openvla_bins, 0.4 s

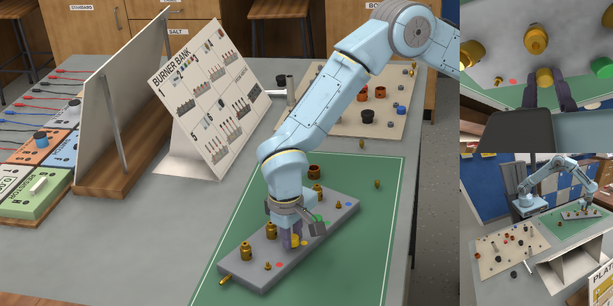R 117 176 1260, 11 85 52, 67 -44 59, 24. Base. Camera 860, -11 -85 -52

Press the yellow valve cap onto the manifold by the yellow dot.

129 134 131 128 128 128 52 128 128 128
